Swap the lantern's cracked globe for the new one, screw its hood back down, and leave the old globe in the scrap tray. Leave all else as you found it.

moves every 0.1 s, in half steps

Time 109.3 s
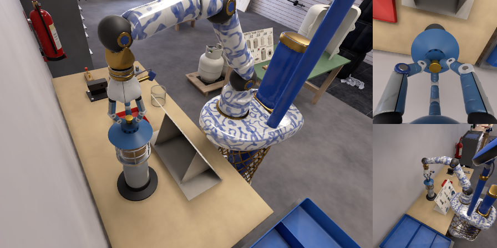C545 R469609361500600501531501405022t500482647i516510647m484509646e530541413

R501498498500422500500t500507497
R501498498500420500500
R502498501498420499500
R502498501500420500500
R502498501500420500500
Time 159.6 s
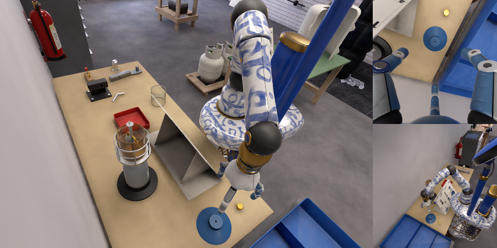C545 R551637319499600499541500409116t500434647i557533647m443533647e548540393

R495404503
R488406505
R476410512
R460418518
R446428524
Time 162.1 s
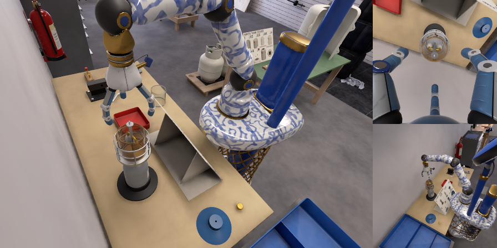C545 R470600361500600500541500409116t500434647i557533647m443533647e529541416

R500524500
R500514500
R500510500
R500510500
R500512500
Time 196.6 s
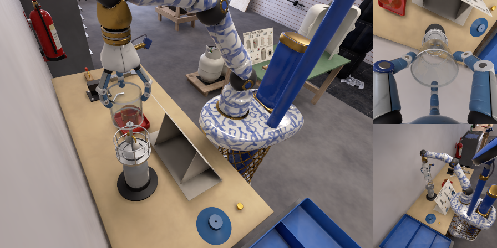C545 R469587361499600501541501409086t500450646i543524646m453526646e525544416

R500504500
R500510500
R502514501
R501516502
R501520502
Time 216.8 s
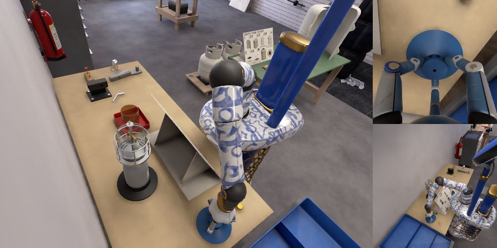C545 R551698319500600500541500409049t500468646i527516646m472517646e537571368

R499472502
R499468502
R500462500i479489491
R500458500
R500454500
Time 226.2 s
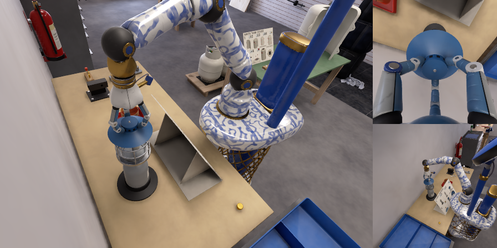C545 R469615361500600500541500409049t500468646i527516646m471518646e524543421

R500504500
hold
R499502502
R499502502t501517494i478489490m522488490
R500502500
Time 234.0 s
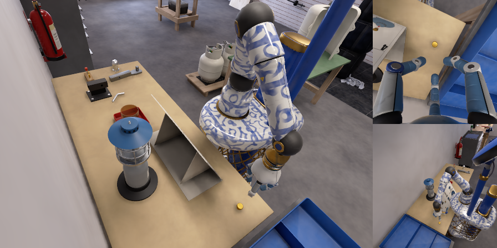C545 R579662336500600501541501409041t500471646i524514647m475514647e550543387

R499580502
R499572502
R498564501
R498554499
R499546498e502528471
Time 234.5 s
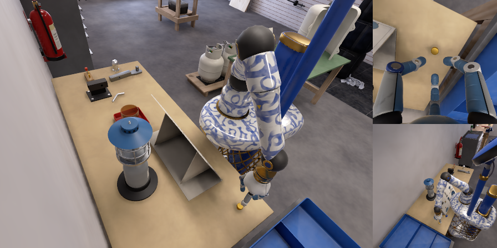C545 R579681336500600500541501409041t500471646i524514647m475514647e552553375

R500538500
R500530500
R499522502
R499516502
R499510502
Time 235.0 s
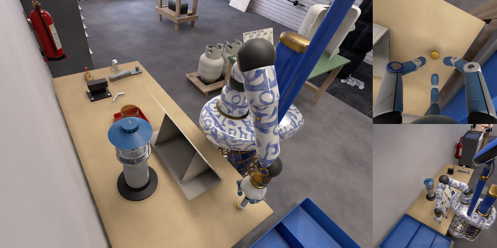C545 R579689336500600500541500409041t500471646i524514647m475514647e553557371

R500510500
R500510500
R500510500
R500510500
R500510500
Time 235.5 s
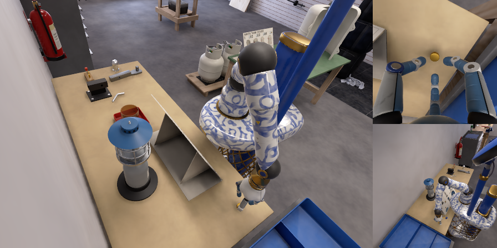C545 R579692336500600500541500409041t500471646i524514647m475514647e553559369

R500510500
R500510500
R500512500
R501512502
R501510502
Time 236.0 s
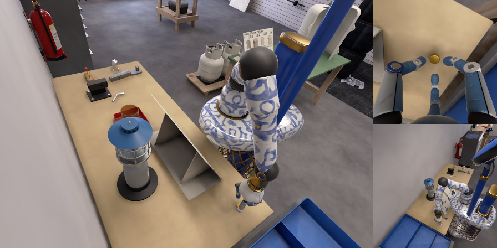C545 R579695336500600500541500409041t500471646i524514647m475514647e554561367

hold
hold
hold
R500506500t500502500i499500500m501500500
R498512499t500505499i494496498m506496498
R501516498t500502500i498499500m502499500
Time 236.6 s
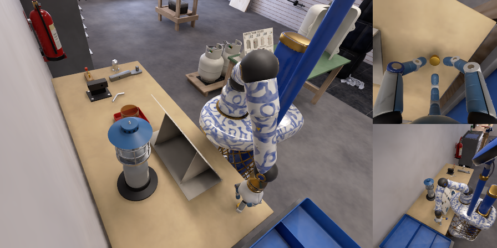C545 R579697336500600500541500409038t500473646i523514646m477514646e555562366

R502518499t500502500i496498499m504498499
R500520500t500508497i489494496m511494496
R498518499t500501500i499499500m501499500
R500514500t500507498i492495497m508495497
R500510500t500496502i506503503m494503503
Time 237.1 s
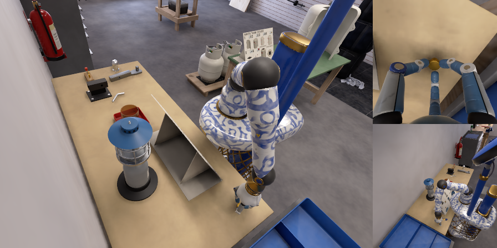C545 R580702336500600500541500409024t500478645i516509645m483510645e557566363

R500508500m495503502
R500506500i507504503m493504503
R500504500
Ri501501500m499501500
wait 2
Rt500505500i495497500m505497500
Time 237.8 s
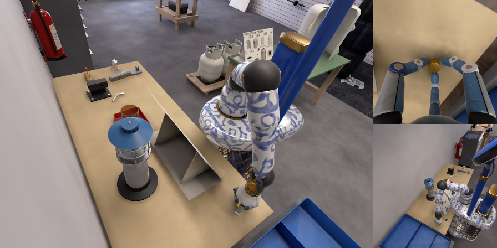C545 R580703336500600500541500409034t500475647i522513647m479513647e557567362

Rm504497500
Rt500505500i495497500m504497500
Rt500505500i495497500m505497500
Rt500501500i497498500
Ri499499499m502499500
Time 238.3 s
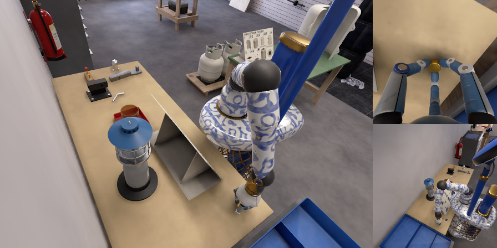C545 R580703336500600500541500409023t500479647i517510648m484509647e557567363

Rt500505498i494496497m505497497
Rt500509496i489494494m509495495
hold
Ri490494495
Rt500507497
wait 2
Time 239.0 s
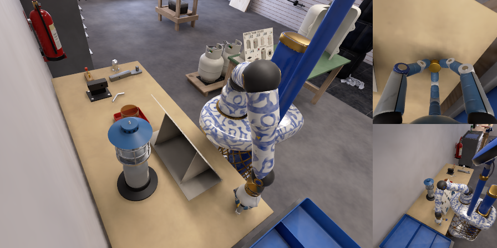C545 R580703336500600500541500409021t500481646i516510647m484509647e557567362

R500494500
R499488502
R499482502
R500478500
R500472500
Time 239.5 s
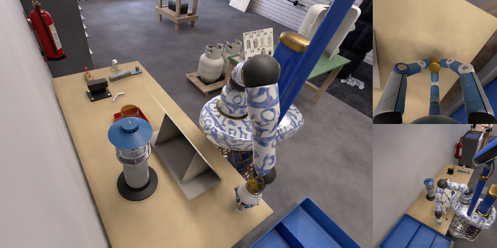C545 R580699336500600500541500409021t500481646i516510647m484509647e556564364

R500468500t500508497i490493495m510495495
R500462500t500509496i488492494m511494494
R499458502t500510496i487491493m512493493
R498452501
R498448499i487492493m511494494
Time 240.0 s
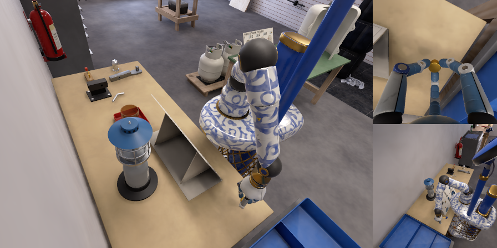C545 R579688336499600500541500409021t500481646i516509647m485508646e554557371

R499444498
R499440498
R499434502
R499430504
R499424502e487466548
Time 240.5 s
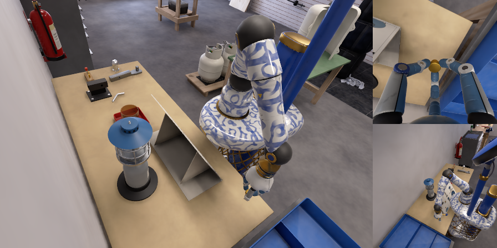C545 R579670336499600499541500409021t500481646i516509647m485509646e551548381

R501418498
R498412499
R499408502
R502408501
R500408500
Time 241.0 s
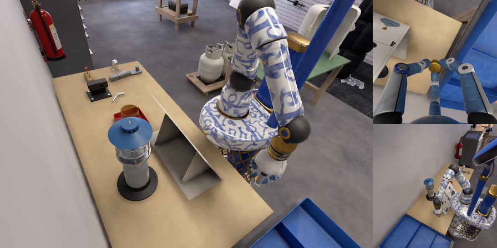C545 R579648336499600499541500409021t500481646i516509647m485509646e552538396

R500408500
R498408499
R492410500
R484412504
R472414505
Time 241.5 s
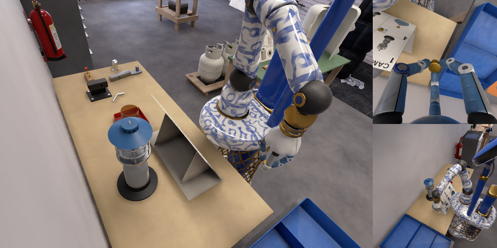C545 R577622337500600499541500409021t500481646i516509647m485509646e558531410

R461420508
R445430512
R431442516
R420456517
R416468518
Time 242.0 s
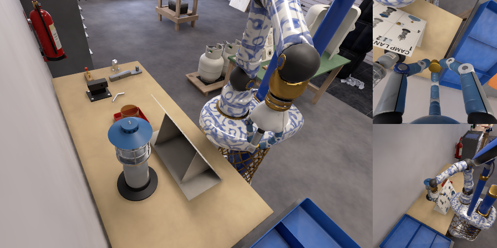C545 R562607340500600499541499409021t500481646i516509647m485509646e565528420

R412476519
R409482521
R409484521
R412484519
R412482519
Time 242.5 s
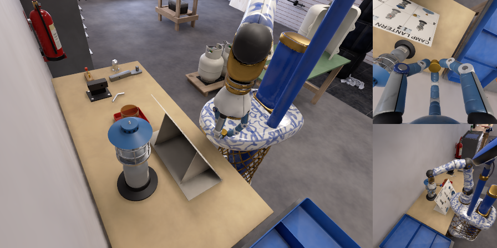C545 R536601346500600500541500409021t500481646i516509647m485509646e563528422

R413482522
R413486522
R412488519m510493494e452508501
R412488519
R409486521
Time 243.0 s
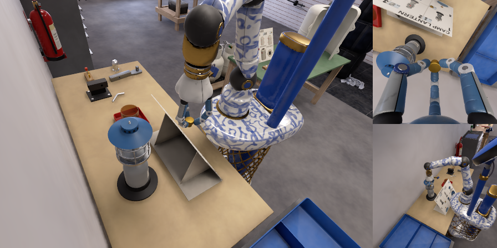C545 R512597352500600500541500409021t500481646i516509647m484508646e552529422

R414484520
R414484518
R419482517
R422482518
R427484517
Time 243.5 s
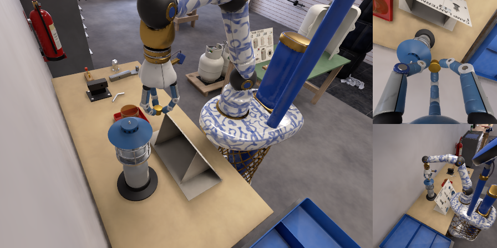C545 R492593356500600500541500409021t500481646i516509647m484508646e539534421

R429486518
R436488515
R443492511
R452500509
R460508510
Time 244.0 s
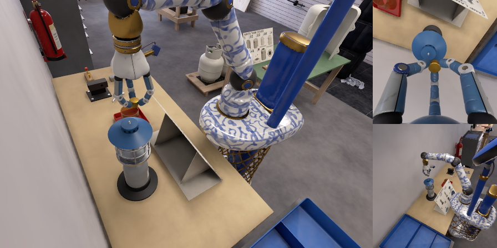C545 R474591360500600500541500409021t500481646i516509647m484508646e529540419

R471516508i488491493m511494495
R480520505
R487518503
R494516500
R498512501
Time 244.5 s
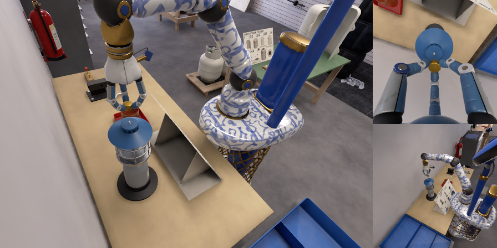C545 R470596361500600500541500409021t500481647i516509646m484508646e525542419

R499510502
R500508500
R500508500
R500508500
R500508500
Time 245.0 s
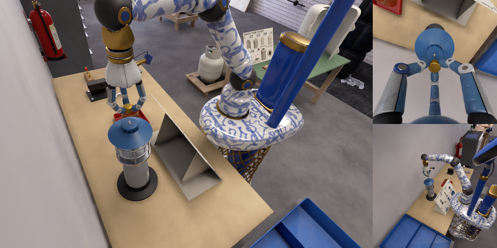C545 R469598361500600500541500409021t500481647i516509646m485508646e525542419

R500508500
R499508502
R499508502
R502508501
R502508501
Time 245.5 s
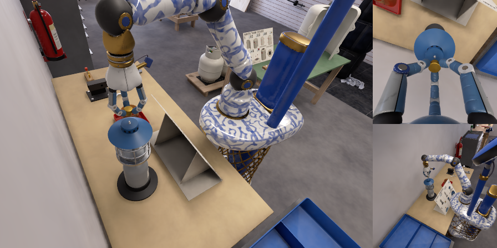C545 R470601361500600500541500409021t500481647i516509646m484508646e525542420

R500508500t501511495i488492494
R498508499
R498508499
Rt501509496i489492495m508495496
Rt501508497i491493496m506496498
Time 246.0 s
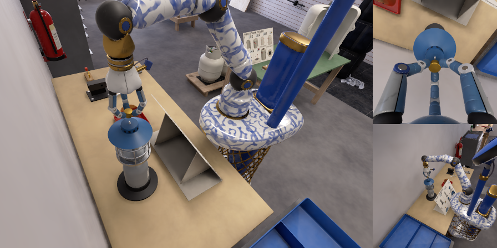C545 R469603361500600500541500409021t500481646i516509647m484509646e525543420

hold
hold
R502504501m507496496
R502510501
R500512500
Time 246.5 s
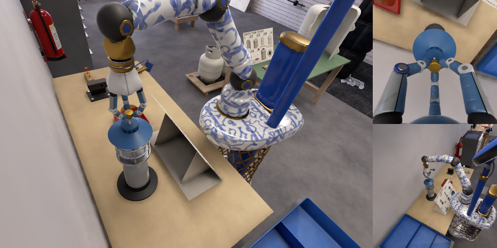C545 R470604361500600500541500409021t500481647i516509647m484509646e525542420

R499510498
R501508498
R500508500
R500506500
R500504500
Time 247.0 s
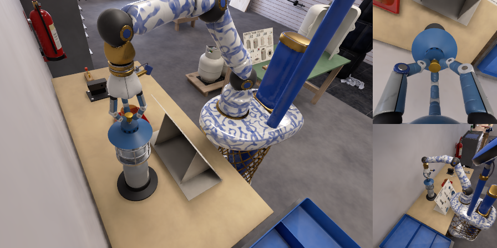C545 R469606361500600500541500409021t500481647i516509647m484509646e525543420

hold
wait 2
R500500500
R500502500i490493495m507496497
hold
R500502500
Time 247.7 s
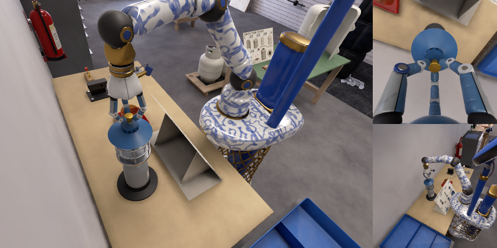C545 R469607361500600500541500409021t500481647i516509647m484509646e525543420

hold
R499502502
hold
Rt501509496i490493494m508495497
R500502500i489493494
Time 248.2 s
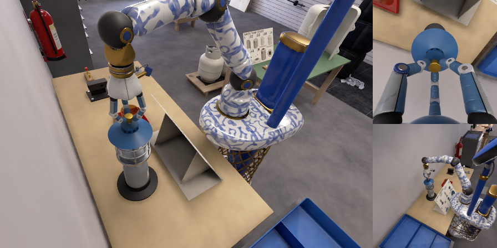C545 R469607361500600500541500409021t500481647i516509647m484509646e525543420

Rm508495496
R502502501m509495496
R502502501
R502502501
R500504500
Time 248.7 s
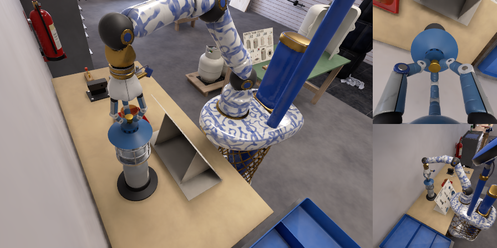C545 R469608361500600500541500409021t500481646i515510647m484509647e525543420

hold
R502502501
R502502501
R500498500t500508496i492493495m507497496
Rt500509496i491492495m509496496
hold
R502498501
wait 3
Ri489493494m511494494
hold
Rt500508497i490494495m510495495
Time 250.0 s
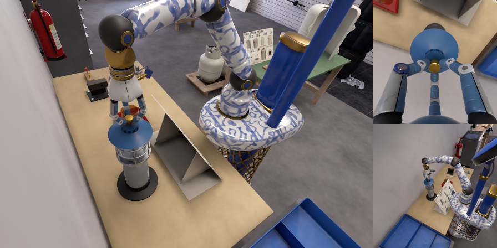C545 R469609361500600500541500409021t500481647i515510647m484509646e525543420

hold
hold
Rt500507497i491494495m509495496
hold
Rm509496496
Ri491494496
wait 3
R502498501500504500500
R502498501500514500500
R502498501500526500500
R502498501500530500500
R502498501500532500500
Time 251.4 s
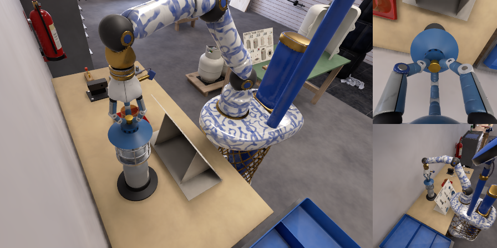C545 R469609361500600500526500403021t500481647i515509647m484509646e525542420

R502498501500532500500
R502498501500532500500
R502498501500532500500
R502498501500532500500
R502498501500530500500
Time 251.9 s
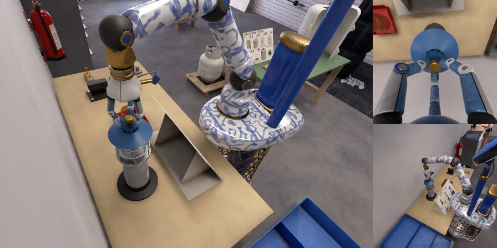C545 R469609361500600500497500400021t500481647i515510647m484509646e527542418

R502498501500530500500
R502498501500532500500
R502498501500532500500
R502498501501532498500
R502498501501532498500
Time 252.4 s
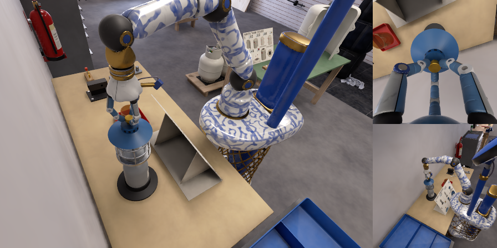C545 R469609361500600500468500405021t500481647i515510647m484509646e527541417

R502498501500532500500
R502498501500530500500
R502498501500530500500
R502498501500528500500i491495495m508495496
R502498501500518500500
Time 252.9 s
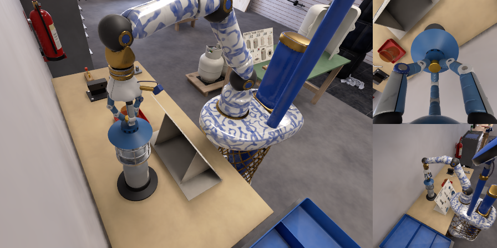C545 R470609361500600500443500418021t500481646i516510647m484509646e528541416

hold
hold
R502498501500506500500
R502498501500536500500
R502498501500566500500
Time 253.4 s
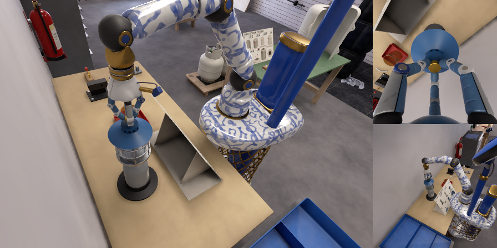C545 R470609361500600500432500426021t500481646i515510647m484509647e529541416

R502498501500578500500
R502498501500580500500
R502498501500580500500
R502498501500580500500
R502498501500580500500
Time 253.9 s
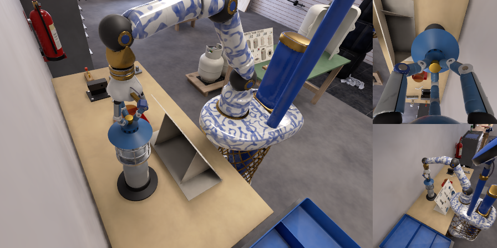C545 R470609360501600500400501491021t500481646i516510647m484509646e531540413

R502498501500580500500
R502498501500580500500
R502498501500580500500
R502498501500578500500
R502498501501578498500
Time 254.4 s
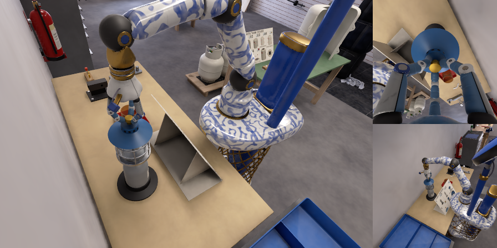C545 R469609360501600500421501561021t500481646i516510647m484509646e534539411

R502498501501580498500
R502498501502580501500
R502498499502580501500
R502498499500580500500
R502498501500580500500
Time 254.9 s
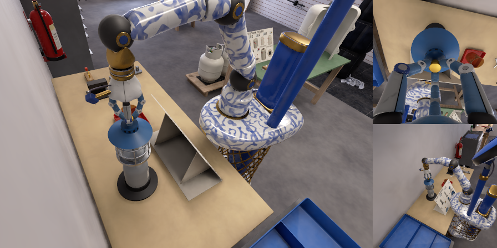C545 R469609360501600500484501599021t500481646i516510647m484510646e535540408

R502498501500580500500
R502498501500580500500
R502498501500580500500
R502498499502572501500
R502498501500542500500i489496495m507494496
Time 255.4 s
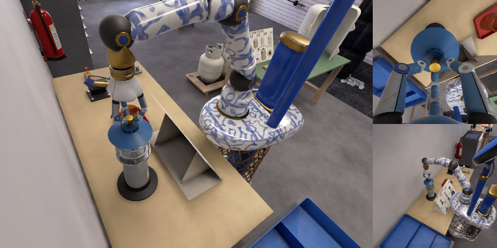C545 R469609360501600499554500584021t500481646i517510647m485509646e537539405

R502498501500514500500
hold
hold
R502500501500500500500t500504498i492497497m505496497
Rt500501499i498499499m501499499
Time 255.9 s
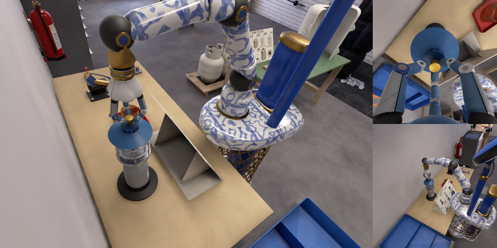C545 R469609360500600499560500580022t500480646i516510647m484509646e537539405

Rt500499500i501500500m499500500
Rt500499500i501501500m499501500
Rt500498500i501501500m498501500
Rt500498500i502502500m497502500
Rt500498500
Rt500499500
Rm499501500
Rm499501500
hold
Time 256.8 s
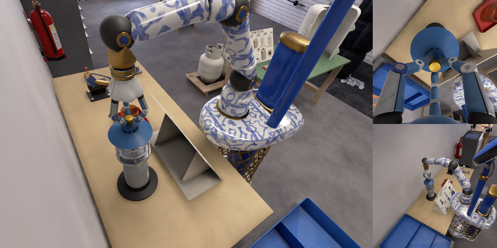C545 R470609360500600499559500580030t500477647i520512647m480511646e537539405

hold
R500498500500494500500
R498498499500472500500
R498500499500450500500
R498500501500440500500
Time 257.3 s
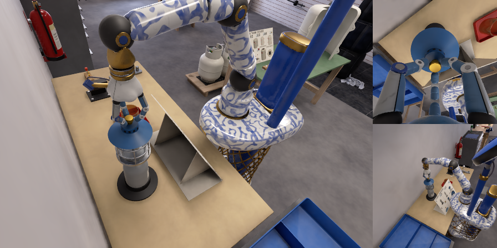C545 R469609360501600499537500593030t500477647i520512647m480512646e537540406

R500500500500438500500
R500500500500438500500
R500500500500438500500
R500498500498438499500
R500498500498438499500
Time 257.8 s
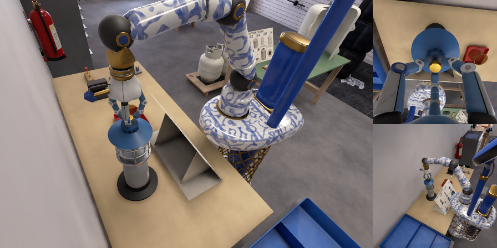C545 R469609360501600499480501598031t500477647i520512647m480512646e535540407

R500500500500438500500
R500500500500438500500
R499500502500438500500
R499500502500438500500
R500500500500438500500
